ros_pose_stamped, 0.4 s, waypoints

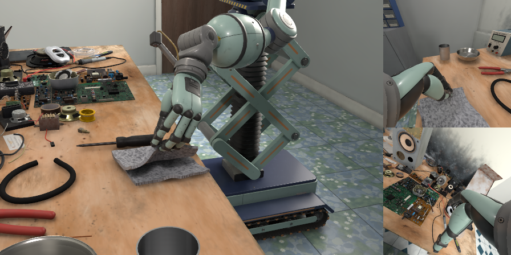R 506 31 278, 0 0 -100, 100 0 0, 96, tips 15 -12 123, 21 106 124, 4 106 125, -13 107 122. L 573 792 75, 50 3 -86, 3 -100 -1, 0, tips 15 -40 125, 21 -48 125, 4 -52 127, -13 -47 121. Camera 721 1451 404, -28 -87 -41, -95 30 2
right_pose: {position: {x: 0.5059, y: 0.0305, z: 0.2776}, orientation: {x: 0.707, y: 0.707, z: -0.001, w: 0.000}}
right_gripper: {position: 0.0960}
right_thumb: {thumb_x: 0.0149, thumb_y: -0.0120, thumb_z: 0.1231}
right_index: {index_x: 0.0211, index_y: 0.1056, index_z: 0.1242}
right_middle: {middle_x: 0.0039, middle_y: 0.1063, middle_z: 0.1253}
right_ring: {ring_x: -0.0126, ring_y: 0.1067, ring_z: 0.1216}
left_pose: {position: {x: 0.5725, y: 0.7922, z: 0.0748}, orientation: {x: -0.966, y: -0.011, z: -0.260, w: 0.010}}
left_gripper: {position: 0.0000}
left_thumb: {thumb_x: 0.0150, thumb_y: -0.0401, thumb_z: 0.1248}
left_index: {index_x: 0.0205, index_y: -0.0477, index_z: 0.1247}
left_middle: {middle_x: 0.0042, middle_y: -0.0521, middle_z: 0.1266}
left_ring: {ring_x: -0.0129, ring_y: -0.0473, ring_z: 0.1212}

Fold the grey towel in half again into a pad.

right_pose: {position: {x: 0.5058, y: 0.0305, z: 0.2777}, orientation: {x: 0.707, y: 0.707, z: 0.000, w: 0.000}}
left_pose: {position: {x: 0.5659, y: 0.7767, z: 0.0948}, orientation: {x: -0.966, y: -0.011, z: -0.259, w: 0.010}}
left_thumb: {thumb_x: 0.0170, thumb_y: -0.0600, thumb_z: 0.1170}
left_index: {index_x: 0.0197, index_y: -0.0388, index_z: 0.1209}
left_middle: {middle_x: 0.0044, middle_y: -0.0445, middle_z: 0.1226}
left_ring: {ring_x: -0.0129, ring_y: -0.0472, ring_z: 0.1212}
